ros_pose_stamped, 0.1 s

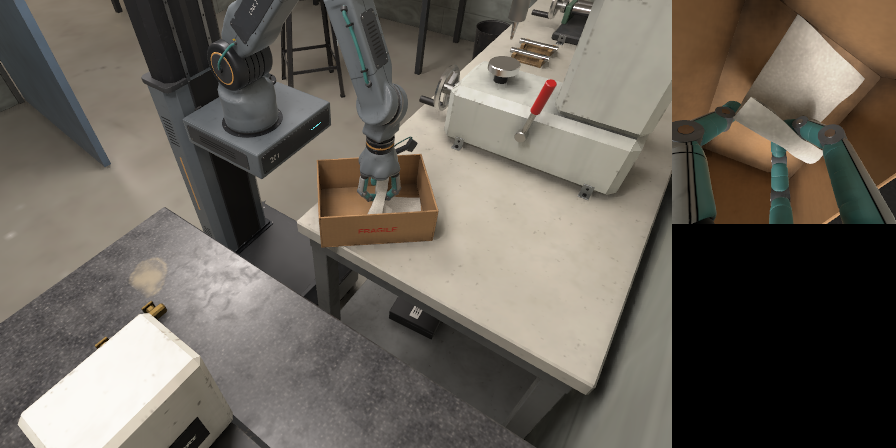R 482 -20 61, 0 0 -100, 64 -77 0, 36, tips 0 -60 146, 9 -3 141, -7 -3 141. Camera 866 -655 771, -43 53 -73, 80 60 -3
pose: {position: {x: 0.4818, y: -0.0196, z: 0.0611}, orientation: {x: 0.940, y: 0.341, z: 0.002, w: 0.000}}
gripper: {position: 0.0356}
thumb: {thumb_x: 0.0000, thumb_y: -0.0599, thumb_z: 0.1465}
index: {index_x: 0.0091, index_y: -0.0032, index_z: 0.1412}
middle: {middle_x: -0.0072, middle_y: -0.0029, middle_z: 0.1409}

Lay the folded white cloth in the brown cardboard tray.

pose: {position: {x: 0.4664, y: -0.0322, z: 0.0464}, orientation: {x: 0.940, y: 0.341, z: 0.002, w: 0.001}}
gripper: {position: 0.0363}
thumb: {thumb_x: 0.0000, thumb_y: -0.0594, thumb_z: 0.1464}
index: {index_x: -0.0078, index_y: -0.0042, index_z: 0.1312}
middle: {middle_x: 0.0086, middle_y: -0.0048, middle_z: 0.1319}
